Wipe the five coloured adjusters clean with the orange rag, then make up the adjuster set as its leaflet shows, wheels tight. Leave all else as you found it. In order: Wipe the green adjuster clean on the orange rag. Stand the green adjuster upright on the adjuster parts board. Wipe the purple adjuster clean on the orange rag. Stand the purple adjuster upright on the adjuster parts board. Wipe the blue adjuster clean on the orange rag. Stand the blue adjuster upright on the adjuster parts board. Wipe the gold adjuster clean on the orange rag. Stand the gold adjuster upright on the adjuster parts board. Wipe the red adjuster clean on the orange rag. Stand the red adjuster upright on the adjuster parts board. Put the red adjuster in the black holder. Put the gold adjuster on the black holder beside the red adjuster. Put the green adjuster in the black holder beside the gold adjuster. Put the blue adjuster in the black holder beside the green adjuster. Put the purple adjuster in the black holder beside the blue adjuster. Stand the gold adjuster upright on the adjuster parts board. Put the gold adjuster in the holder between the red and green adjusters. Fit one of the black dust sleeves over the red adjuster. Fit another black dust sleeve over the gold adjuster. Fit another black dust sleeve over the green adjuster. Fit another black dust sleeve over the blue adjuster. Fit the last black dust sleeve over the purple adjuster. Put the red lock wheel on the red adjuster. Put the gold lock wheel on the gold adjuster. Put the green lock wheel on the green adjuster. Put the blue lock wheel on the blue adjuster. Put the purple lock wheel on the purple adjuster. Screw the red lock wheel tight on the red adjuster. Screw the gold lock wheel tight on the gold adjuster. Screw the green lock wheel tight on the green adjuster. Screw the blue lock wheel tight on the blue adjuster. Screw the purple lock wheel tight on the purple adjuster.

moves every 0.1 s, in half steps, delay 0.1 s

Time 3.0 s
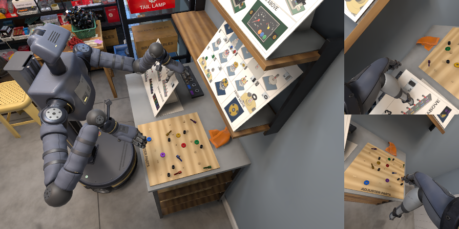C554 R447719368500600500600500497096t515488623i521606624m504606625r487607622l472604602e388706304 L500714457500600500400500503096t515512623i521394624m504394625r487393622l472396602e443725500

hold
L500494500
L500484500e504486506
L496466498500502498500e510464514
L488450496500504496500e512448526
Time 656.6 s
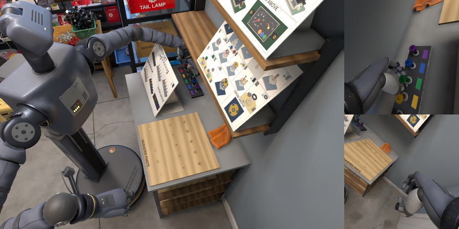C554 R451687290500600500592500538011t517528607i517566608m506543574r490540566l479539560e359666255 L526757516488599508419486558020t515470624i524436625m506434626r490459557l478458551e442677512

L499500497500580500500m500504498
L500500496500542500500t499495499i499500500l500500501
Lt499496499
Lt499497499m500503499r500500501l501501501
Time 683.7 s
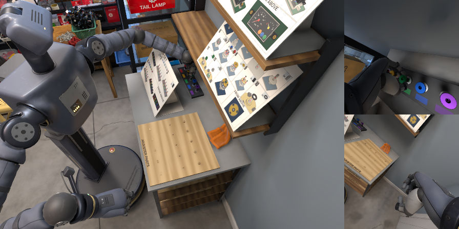C554 R451687290500600501592500539011t517528607i517566608m506543574r490540566l479539560e359665255 L526758516491599489442486420018t516469623i524437625m506435624r490460564l479461557e441675513

L501500496500604500500t502477491i498512496r500500497l501499497
L501498498500590500500t500480493i499509498
L501498498498578499500t500483494i499507499m501511497r500500497l500500498
L501498498498570499500t499486495i499505499m501509497r500499497l500500498
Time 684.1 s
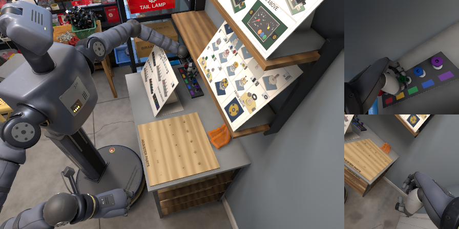C554 R451687290500600501592500538011t517528607i517566608m506543574r490540566l479539560e359665255 L526758516486599497404485475016t517468623i524439624m506435625r490460560l479460554e438670516

L501500498498566499500t498490497i499503499m501507498l500500498
L500500500498566499500t497494498i499501499m500506498r500499497l500499498
L498500499500568500500t497496499i499500500m500505498
L498500499500574500500t498497499i500499500m500504498r500499498l500499499
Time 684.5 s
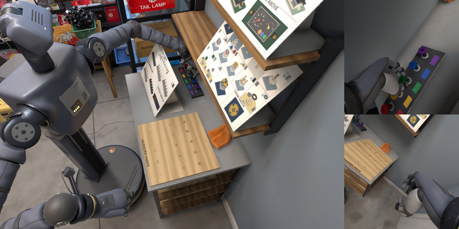C554 R451687290500600501592500538011t517528607i517566608m506543574r490540566l479539560e359665255 L526758516486599503404486523018t515469624i523438624m506434625r490459557l479460552e438673515

L499500497500580500500m500505498l500499499
L499500497500586500500t499495499r499498499
L499500497500588500500t500492498i500502500m500506498
L499500497500586500500t500490497i499503499m500507497
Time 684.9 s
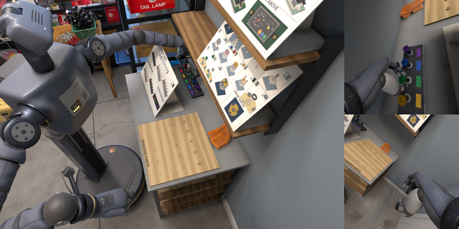C554 R451687290500600500592500538011t517528607i517566608m506543574r490540566l479539560e359665255 L525758516491599510434486574019t515470624i524438625m506434625r490457556l478459551e446682507

L499500497500558500500
L499500497t499490497i499503499m500508497
L497500501502504501500t500489497m499509497
Lt500487496i500504499m499510497
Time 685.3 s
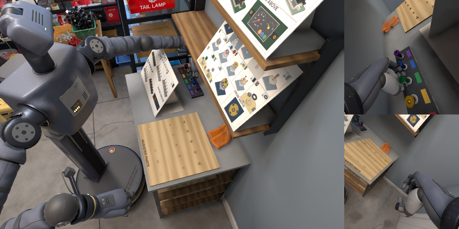C554 R451687290500600500592500539011t517528607i517566608m506543574r490540566l479539560e359665255 L525758515494599512455486588018t515470624i523439624m506435625r489457556l478459551e454683501

Ll500499500
Lt500488497
Li499502500
L502500501t499489498m500509497
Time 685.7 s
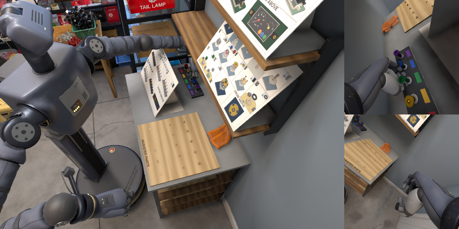C554 R451687290500600501592500538011t517528607i517566608m506543574r490540566l479539560e359665255 L525758515493599512455486588017t515469624i523440624m506435625r489457556l478458551e454683501

Lt499491498i500501500m500507498
Lt499493498i500501500
Lt499495499i500499500m501506498
Lt499497499i500498500m501505498r500500501l501501501
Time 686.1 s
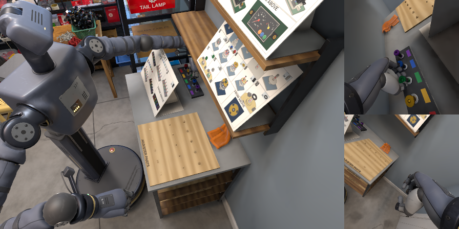C554 R451687290500600501592500538011t517528607i517566608m506543574r490540566l479539560e359665255 L526758515494599512455486588018t515470624i523439625m506434626r489457556l478458551e455683500

L499500502500498500500t499498499i500499500m500503499
L499502502500492500500t500499500i500501500m499500500r500500499l500499500
L499500502500474500500t501500500i500501500m499498500r500500499l500499499e469492531
L501494503500442500500t500502500i500498500m500497500
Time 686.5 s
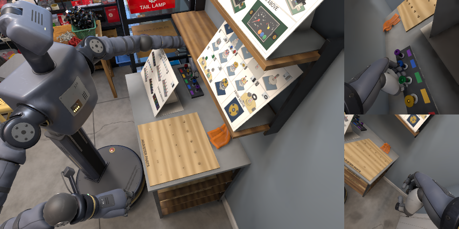C554 R451687290500600501592500538011t517528607i517566608m506543574r490540566l479539560e359665255 L526758516492599512448486584020t515471624i524438625m506433626r490457556l478457551e452682503

L501490503500420500500t500503500i500496500m500496500
L500486500501416498500t500503500i500496500m500497500
L500488500499418497500i500497500l500500501
L502492501499422497500t500502500i500497500m500501500r500502503l501502503
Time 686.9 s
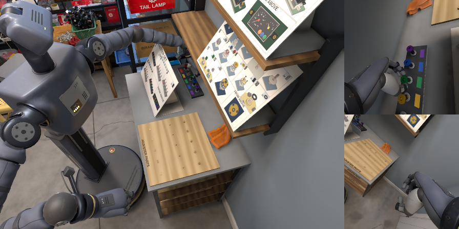C554 R451687290500600500592500539011t517528607i517566608m506543574r490540566l479539560e359666255 L526756516487599506410486541027t515474624i524434625m506429626r490457556l478458551e439674514

L503498499498428499500i500497500r500502506l501503506
L502500501500432500500r500501504l501501503
L499500502500434500500r500500502l501502503
L499498502500432500500r500500502l501501503
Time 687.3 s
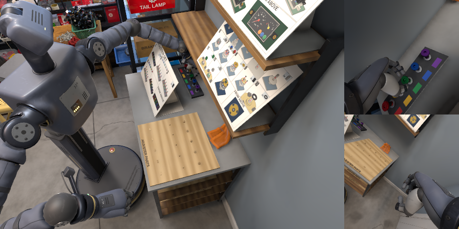C554 R451687290500600500592500538011t517528607i517566608m506543574r490540566l479539560e359666255 L526756516486599499401486492029t515475624i524431625m506431626r490459561l478460555e437669517

L499498502500428500500
L501500503500422500500r500500502
L499502502500408500500r500500502l500500502
L499502502501396498500r500500502
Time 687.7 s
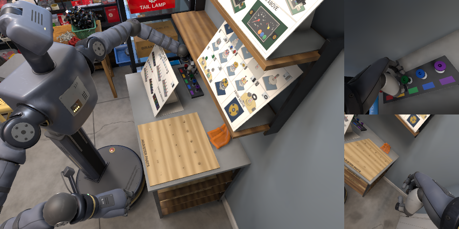C554 R451687290500600500592500538011t517528607i517566608m506543574r490540566l479539560e359666255 L526756516488599491422485439029t515475624i524431625m506431626r490459564l479461559e439671516

L499504502501390498500r500500502e537540469
L499508502500390500500
L497510501499390502500r500501501
L496512499499400502500
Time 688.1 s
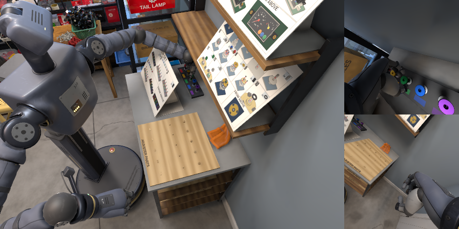C554 R451687290500600500592500538011t517528607i517566608m506543574r490540566l479539560e359666255 L526757517499599486489486402029t515475624i524431625m506431626r490459566l479461560e447680508

L497510497499438502500
hold
hold
L497498501500500500500
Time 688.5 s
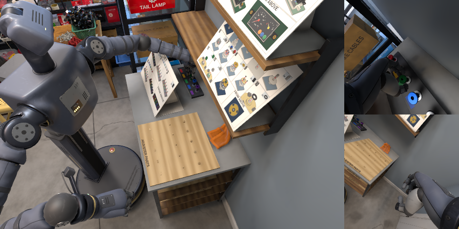C554 R451687290500600500592500538011t517528607i517566608m506543574r490540566l479539560e359666255 L526758516502599486516486402029t515475624i524431625m506431626r490460566l479461560e451684503

hold
hold
hold
hold
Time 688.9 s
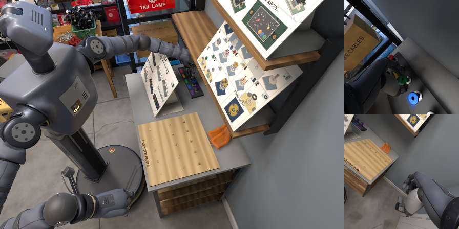C554 R451687290500600501592500539011t517528607i517566608m506543574r490540566l479539560e359666255 L526758516502599486516486402029t515475624i524431625m506431626r490460566l479461560e451683503

L500500500500504500500t500495500i500503500m500505499
L500500500500514500500
L502500501500550500500i500503501m500504500
L502500501500588500500t501496499i500501500m500501499
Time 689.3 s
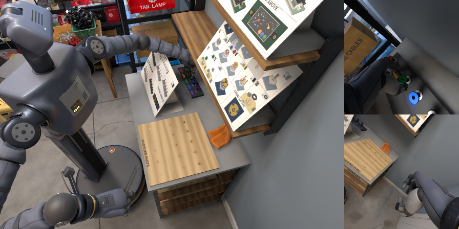C554 R451687290500600501592500538011t517528607i517566608m506543574r490540566l479539560e359666255 L526758516500599486500486401023t515472624i524434625m506435625r490460566l479461560e449682506

L502500501500606500500t501487496i499505499m500505498r500500498l500499498
L501500498500610500500t502478493i499509497m500510496r500500497l501500497
L501498496500608500500m500510496l501499497
L503498497498604499500t501482494i499510497m500511496r500500497l501499497
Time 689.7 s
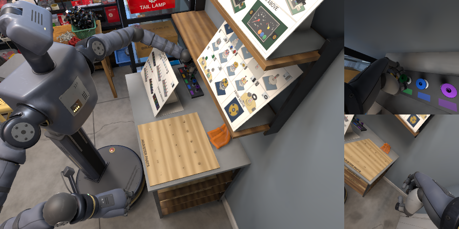C554 R451687290500600501592500539011t517528607i517566608m506543574r490540566l479539560e359666255 L526758516489599491430486430018t516468624i524434625m506435625r490460563l479461557e440674514

L503498497498594499500t500484495m500510496r500500497
L501498498499582497500t500486496i498508498m500509497l500500498
L501498498499572497500t500487496m500508497r500500497l500500498
L501498498500566500500t500488496i499506498l500500498
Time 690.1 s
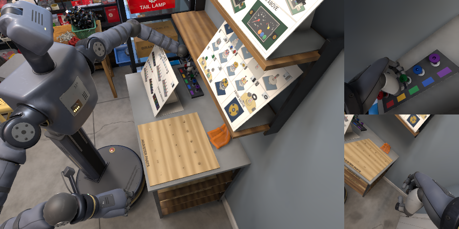C554 R451687290500600501592500539011t517528607i517566608m506543574r490540566l479539560e359666255 L526758516486599498402486484019t515469624i523435625m506436625r490460560l479460554e437670516

L501500498500566500500t500490497m500506498r500499497l500499498
L501500498500568500500i500505498l500499498
L499500497500570500500t500490497i499504499r500499498l500499498e514522486
L499500497500576500500r500499499
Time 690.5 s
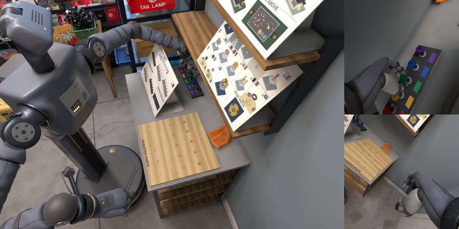C554 R451687290500600501592500538011t517528607i517566608m506543574r490540566l479539560e359666255 L526758516486599505406485532019t515470624i524435625m506436625r490459557l478459552e439674515

L499500497500582500500t500489497i499505499r500499499l500499499
L499500497500586500500
L498500499500588500500
L499500497500570500500r500499499
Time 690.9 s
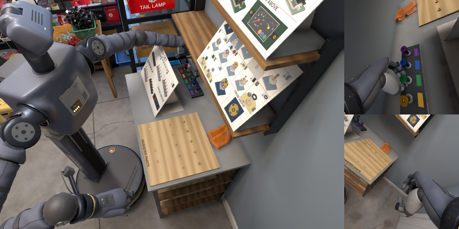C554 R451687290500600500592500538011t517528607i517566608m506543574r490540566l479539560e359665255 L526758516492599511442486580019t515469624i524435625m506436625r490458556l478458551e449682505

L499500497500536500500
L498498499
Lt500492498i499503499m500505498
Lt500494499m500504499
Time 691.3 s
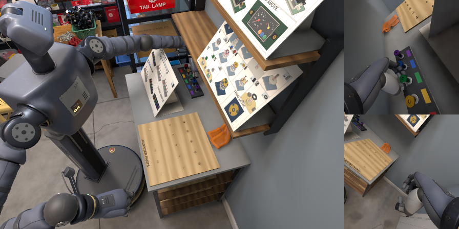C554 R451687290500600500592500539011t517528607i517566608m506543574r490540566l479539560e359666255 L526758515494599512455486588019t515470624i524435625m506436625r490457556l478458551e454682501

Li499502500
L500500500
L500500500500496500500t500497499i500501500m500502499
L499502502500490500500t500500499i500500499m500500499
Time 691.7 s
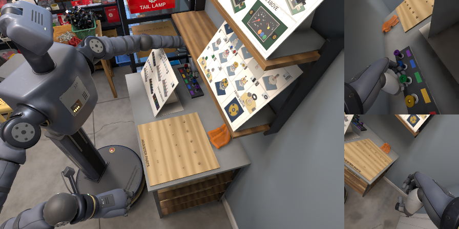C554 R451687290500600501592500538011t517528607i517566608m506543574r490540566l479539560e359666255 L526758515494599512454486588020t515470624i523434625m506435625r490457556l478458551e454682501

L501498503500468500500t500502500i500499500m500498500
L501494503500438500500t500503500i500497500m500497500
L501488503500418500500i500497500m500497500e432462562
L500488500500416500500e449450552
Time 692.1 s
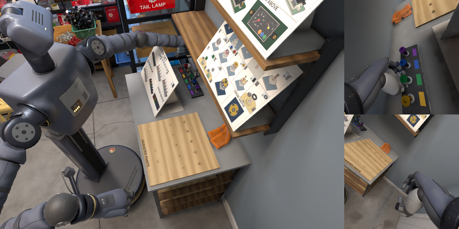C554 R451687290500600501592500539011t517528607i517566608m506543574r490540566l479539560e359666255 L526757516489599510424485563026t515473624i523432625m506432625r490457556l478458551e443679510

L500490500499418497500t500502500i500499500r500500503l500502503
L502494501499422497500m500499500r500501503l500501503
L502498501498430499500r500502507l501502505
L502500501500434500500r500501503l501501502
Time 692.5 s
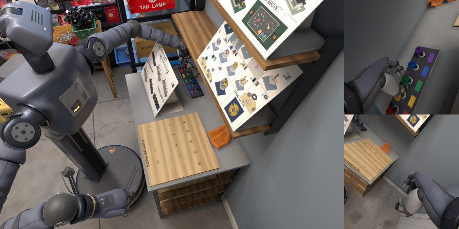C554 R451687290500600501592500538011t517528607i517566608m506543574r490540566l479539560e359666255 L526756516486599502402486513029t515475624i524431625m506431625r490459559l478460554e438670516

L499500502500434500500l500500502
L499498502500432500500r500500502l501501503
L500500500500428500500
L502500501500422500500l501501503
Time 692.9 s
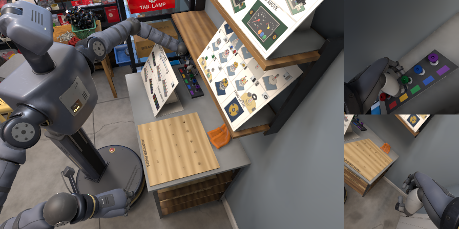C554 R451687290500600500592500538011t517528607i517566608m506543574r490540566l479539560e359666255 L526756516486599495407486465029t515475624i524431625m506431625r490459563l479461558e438668517

L501500503500412500500r500500502
L499500504500398500500
L497502503501388498500r500500502
L497506503500382500500
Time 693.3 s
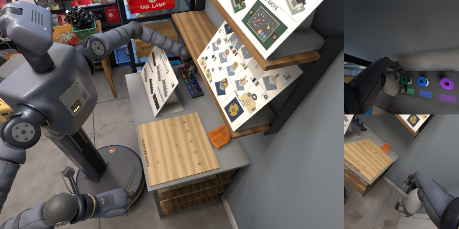C554 R451687290500600500592500539011t517528607i517566608m506543574r490540566l479539560e359666255 L526756516494599487453486413029t515475624i524431625m506431625r490459565l479461559e442675513

L497510501500382500500r500501501
L497512497499382502500
L497512497499404502500
L497508497501448503500
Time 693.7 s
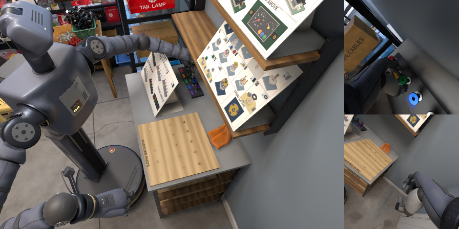C554 R451687290500600500592500538011t517528607i517566608m506543574r490540566l479539560e359666255 L526758516505599486530486406029t515475624i524431625m506431625r490460566l479461559e453685501

hold
hold
L498500499
L501500498498502499500t500496500i500504500m500504500
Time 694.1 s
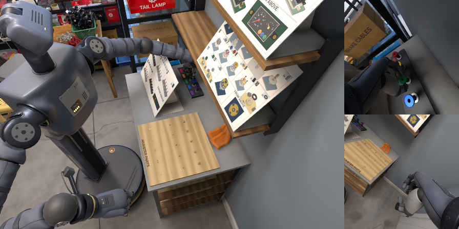C554 R451687290500600500592500539011t517528607i517566608m506543574r490540566l479539560e359666255 L526758516505599488537486408029t515475624i524431625m506431625r490460566l479461559e454686499

L500502500500506500500
L501500503500528500500t500496500i500504500m500504500
L502500501500570500500t501496499
L502500501500604500500t502484495i499506498m500507497r500499498l500499498
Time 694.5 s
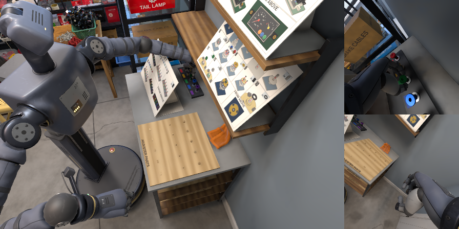C554 R451687290500600501592500538011t517528607i517566608m506543574r490540566l479539560e359666255 L526758516502599486514486402023t515472624i524435625m506434625r490460566l479461559e450684503

L502500501500616500500t503474491i498511496m500511495r500500497l500500497
L503498499498618499500t502477492
L503498497498618499500t501478493i499511497m500512496r500500497l501500498
L501498496500612500500t500480493m500511496r500500497l501499498
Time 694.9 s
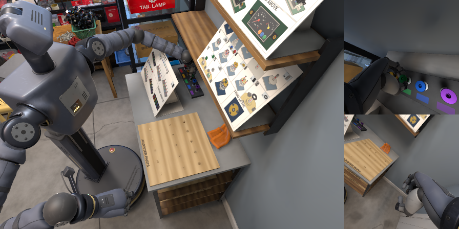C554 R451687290500600501592500539011t517528607i517566608m506543574r490540566l479539560e359666255 L526758516490599489435486426018t516469623i523435625m506435625r491460563l479461556e440675514

L501498498500598500500t500482494i499510497m500510496l501499498
L501498498498584499500t499484495i498509498m500508497r500500497l500500498e494474511
L501498498499574497500t499487496i498507498m500507497l500500498
L503498499499568497500t499489497i499506499m500506498r499500497l500500498
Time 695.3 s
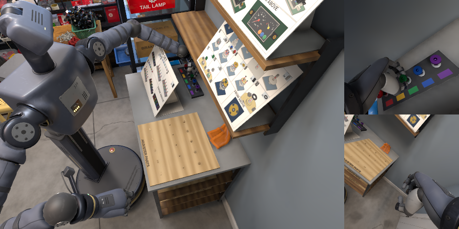C554 R451687290500600501592500538011t517528607i517566608m506543574r490540566l479539560e359666255 L526758516486599497403486480019t516469624i524436625m506435625r491460559l479460554e438670516

L501498498500566500500t499490497i499505498r499499498l500499498
L501500498500568500500t499491498
L501500498500570500500t499493498i499504499m500505498r500499499l500499499
L501500498500576500500r500499499l500499499
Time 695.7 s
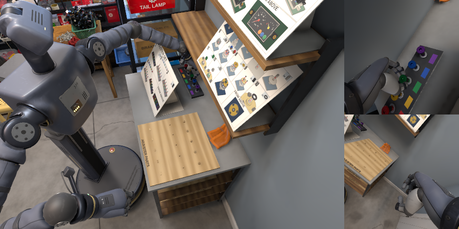C554 R451687290500600500592500538011t517528607i517566608m506543574r490540566l479539560e359665255 L526758516486599504405486528020t515470624i524436625m506435625r490459557l479459552e439674515

L499500497500582500500t500491497
L499500497500586500500r500499499
L498500499500586500500
L498500499500576500500t500490498i499505499m500505498r500498499
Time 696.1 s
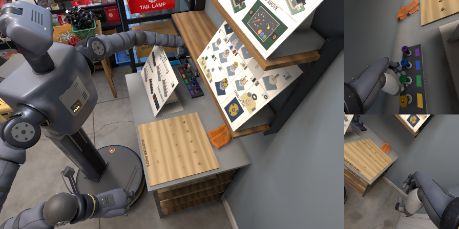C554 R451687290500600500592500538011t517528607i517566608m506543574r490540566l479539560e359665255 L526758516491599511438486578019t515470624i524436625m506435625r490458556l478459551e448682506

L499500497500546500500t500489497i499505498m500506497
hold
Lt500488497i499506499m500507498
Lt500487497i499506499
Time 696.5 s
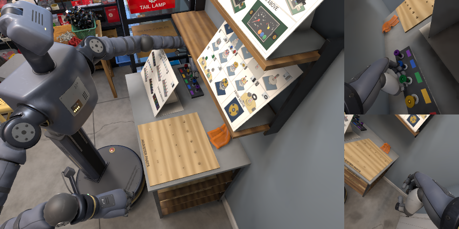C554 R451687290500600500592500539011t517528607i517566608m506543574r490540566l479539560e359666255 L526758515494599512455486588019t515470624i524436625m506435625r490457556l478459551e455683500

Lt500486496i499507498
L500500500t500488496i499506498
L500500500502496501500t500495499i500502500m500503499
L499500502500488500500t500501500i500499500m500499500
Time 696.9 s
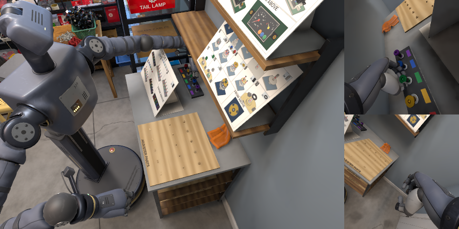C554 R451687290500600501592500538011t517528607i517566608m506543574r490540566l479539560e359666255 L526758515493599513454486588019t515470624i524436625m506435625r490457556l478459551e454683500

L500498504500464500500t500502500i500498500m500498500
L500492504500436500500t500503500i500497500m500497500e435478559
L501488503501418498500t500503500i500497500m500497500
L500488500501416498500
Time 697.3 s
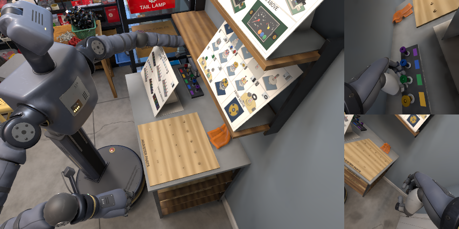C554 R451687290500600501592500539011t517528607i517566608m506543574r490540566l479539560e359666255 L526757516489599510423485562026t515473624i524433625m506432625r490457556l478459551e443679511

L501490498498418499500i500498500r500501502l501502502
L501494498498424499500t500501500r500502506l500502505
L502498501498430499500r500502504l500501504
L501500503500432500500t500501500r500503504l500501503
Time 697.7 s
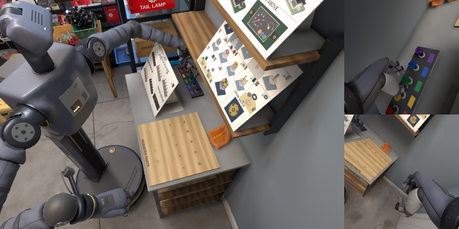C554 R451687290500600501592500538011t517528607i517566608m506543574r490540566l479539560e359666255 L526756516486599502402486512029t515475624i524431625m506431626r490459560l478460555e438670516

L499500502500432500500r500502504l500500502
L499500502501432498500
L499500502500424500500l501500502e497514497
L499500502500416500500r500499502
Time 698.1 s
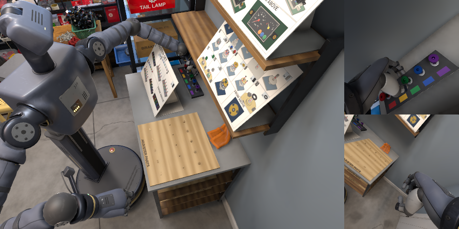C554 R451687290500600500592500538011t517528607i517566608m506543574r490540566l479539560e359665255 L526756516487599495408486463029t515475624i524431625m506431626r490461564l478461557e437670517

L499502504500404500500l500500502
L501500503500392500500l500500502
L499502502500384500500
L497506501500382500500
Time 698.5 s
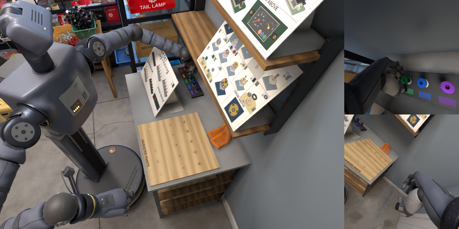C554 R451687290500600500592500538011t517528607i517566608m506543574r490540566l479539560e359665255 L526756516495599487459486410029t515475624i524431625m506431626r490460566l479461559e442678511

L496510500500382500500
L496514499499384502500
L495512496501416503500
L495506496501462503500
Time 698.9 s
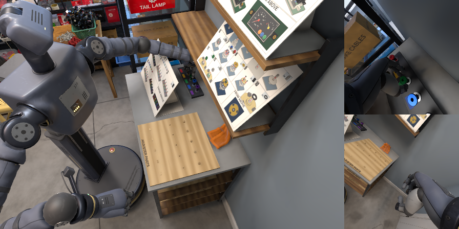C554 R451687290500600500592500538011t517528607i517566608m506543574r490540566l479539560e359665255 L526758516505599487533486407029t515475624i524431625m506431625r490460566l479461560e453688499

L498502499
hold
hold
hold
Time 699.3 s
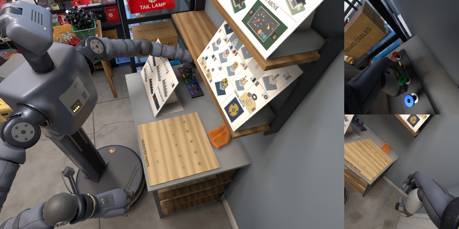C554 R451687290500600500592500539011t517528607i517566608m506543574r490540566l479539560e359665255 L526758517506599488537486408029t515475624i524431625m506431625r490460566l479461560e454688498

L501500498
hold
hold
hold
hold
